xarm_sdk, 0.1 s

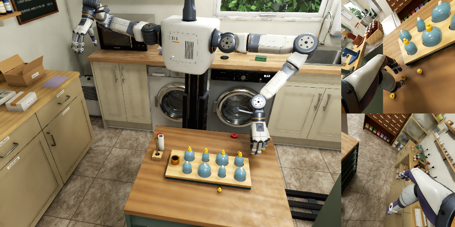R 378 -420 433, 0 0 -100, 100 0 0, 96, tips 15 -12 123, 21 106 124, 4 106 125, -13 107 122, -28 104 102. L 361 455 44, 1 0 -100, -92 -40 -1, 26, tips 15 -26 124, 24 -68 126, 6 -67 125, -10 -40 66, -21 -39 60. Base. Camera 1286 469 818, -75 -36 -55, -42 91 -2
right.set_servo_cartesian([378.3, -420.0, 432.9, -180.0, 0.0, 90.0])
right.set_gripper_position(850)
right.move_thumb(15.0, -12.0, 123.1)
right.move_index(21.1, 105.7, 124.2)
right.move_middle(4.0, 106.2, 125.3)
right.move_ring(-12.5, 106.7, 121.6)
right.move_little(-28.1, 104.4, 102.2)
left.set_servo_cartesian([360.9, 454.6, 44.3, -179.6, -0.1, -66.7])
left.set_gripper_position(230)
left.move_thumb(15.0, -26.5, 124.2)
left.move_index(24.0, -67.6, 125.5)
left.move_middle(6.4, -67.3, 125.1)
left.move_ring(-9.8, -40.4, 65.9)
left.move_little(-21.1, -38.7, 59.9)
base.move(0.0, 0.0, 0.0)

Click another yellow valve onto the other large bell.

right.set_servo_cartesian([378.5, -419.7, 432.9, -180.0, 0.0, 90.0])
right.move_thumb(14.9, -11.9, 123.1)
left.set_servo_cartesian([361.4, 454.3, 40.9, -179.7, -0.1, -66.7])
left.set_gripper_position(231)
left.move_thumb(15.0, -26.6, 124.2)
left.move_index(24.1, -68.3, 125.5)
left.move_middle(6.4, -67.9, 125.1)
left.move_ring(-9.9, -40.6, 65.6)
left.move_little(-21.3, -39.1, 59.5)
base.move(0.0, 0.1, 0.0)
